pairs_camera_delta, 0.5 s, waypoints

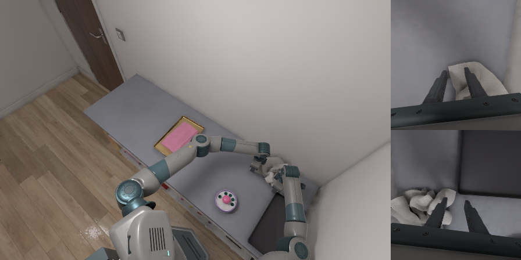R 482 345 1234, 6 52 85, -69 64 -34, 46. L 377 239 1336, 5 51 86, 52 -75 41, 46. Base. Camera 1283, -1 -56 -83

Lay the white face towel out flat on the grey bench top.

R: position x=+13 y=+12 z=+43 | L: position x=+1 y=+12 z=+18 | base forward=+0 left=+0 turn_left=+0.0
